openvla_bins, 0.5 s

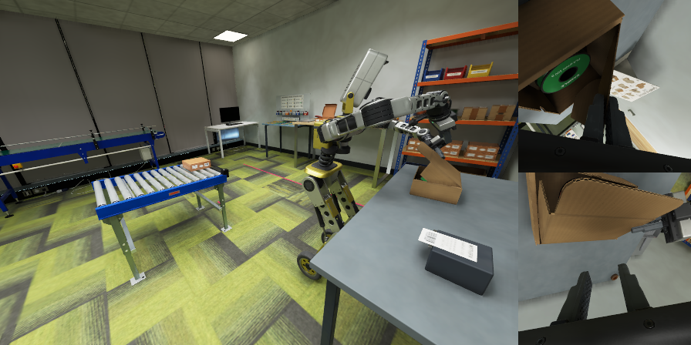R 818 -153 810, 64 63 44, 19 -68 71, 35. L 952 -79 966, -19 70 -68, 38 -59 -71, 5. Base. Camera 1282, -6 -93 -36

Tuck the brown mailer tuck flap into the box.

144 118 185 156 177 167 81 127 130 130 121 131 122 0 128 128 128
